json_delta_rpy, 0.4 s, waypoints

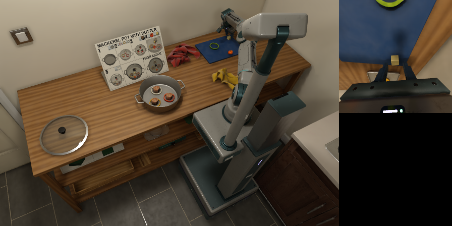R 716 -416 52, 10 -41 -91, 97 24 0, 41. Base. Camera -474 727 1207, 51 -28 -81, -44 -90 3

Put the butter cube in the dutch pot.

{"arm": {"position": {"x": -1.2, "y": 0.2, "z": -15.9}, "rotation": {"roll": 0.0, "pitch": 0.0, "yaw": -0.5}}}
